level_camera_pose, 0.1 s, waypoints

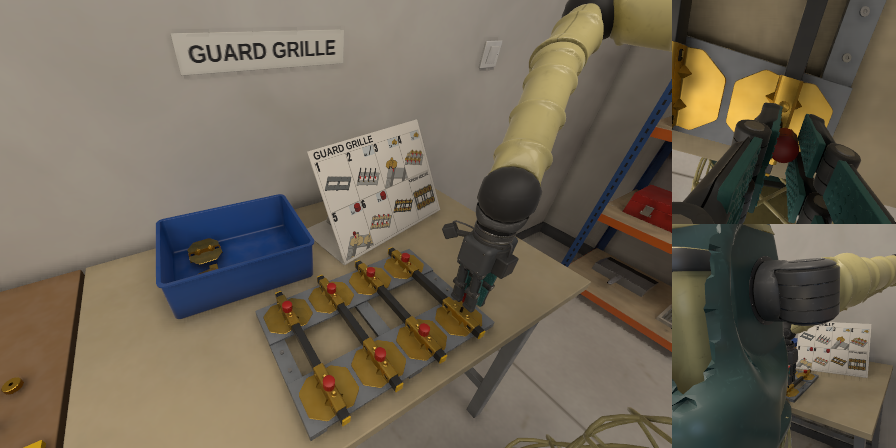R 273 469 415, 0 100 0, 87 0 50, 16. Base. Camera 555, 1 58 81, 100 -1 0
R568617354500600500587500550016 B500500500

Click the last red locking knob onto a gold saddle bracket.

R568619353500600500587500550000
